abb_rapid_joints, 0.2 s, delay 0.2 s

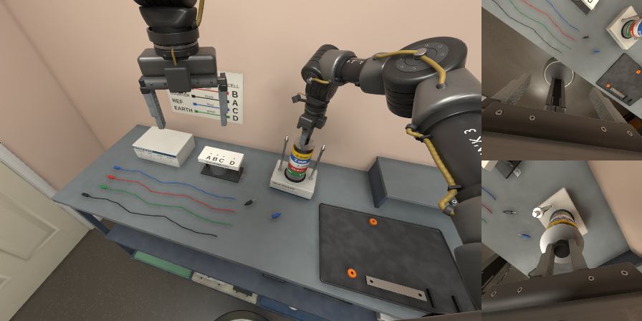R joints 104 17 -128 53 -70 31 84, 671 -301 274, 0 0 -100, 68 -73 0, 27. L joints 157 -1 -138 102 -27 57 -163, 453 60 529, 0 0 -100, 0 -100 0, 110. Torso joints 923. Base. Camera 130 -7 741, 69 -6 -72, -9 -100 0
T_ROB_R: MoveAbsJ [104.2,16.8,-128.4,52.7,-69.9,31.3,84.1], vmax, fine, tool0;
T_ROB_R: g_MoveTo 26.9;
T_ROB_L: MoveAbsJ [157.0,-1.0,-138.3,102.1,-26.9,56.8,-163.4], vmax, fine, tool0;
T_ROB_L: g_MoveTo 110.0;
Set_torso [923.4];
Set_base [0.0,0.0,0.0];

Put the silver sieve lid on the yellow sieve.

T_ROB_R: MoveAbsJ [102.8,17.3,-128.0,53.0,-69.0,30.1,84.4], vmax, fine, tool0;
T_ROB_R: g_MoveTo 19.3;
